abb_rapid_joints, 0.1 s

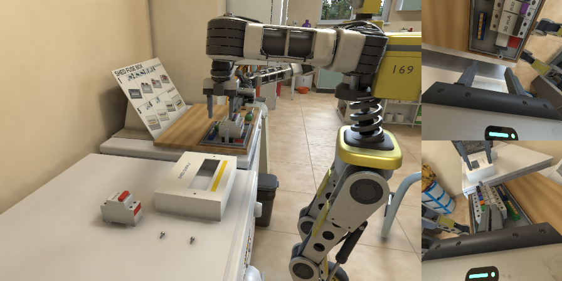R joints 48 52 -67 93 -45 50 -85, 440 -92 951, 3 93 -36, 100 -3 1, 3. L joints 97 31 -103 103 -86 80 -10, 425 100 983, 0 1 -100, -99 -16 0, 60. Torso joints 458. Base. Camera 100 948 1277, 36 -85 -39, -92 -39 -1
T_ROB_R: MoveAbsJ [47.9,52.0,-66.9,93.0,-45.0,49.6,-85.3], vmax, fine, tool0;
T_ROB_R: g_MoveTo 2.6;
T_ROB_L: MoveAbsJ [97.1,31.2,-102.8,103.1,-86.3,80.1,-10.1], vmax, fine, tool0;
T_ROB_L: g_MoveTo 59.6;
Set_torso [458.4];
Set_base [0.0,0.0,0.0];

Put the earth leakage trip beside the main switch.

T_ROB_R: MoveAbsJ [48.2,52.1,-67.3,93.0,-45.5,49.6,-84.7], vmax, fine, tool0;
T_ROB_R: g_MoveTo 6.3;
T_ROB_L: MoveAbsJ [96.8,23.6,-102.2,99.9,-85.5,79.8,-5.7], vmax, fine, tool0;
Set_torso [456.2];
Set_base [-0.1,0.0,0.0];
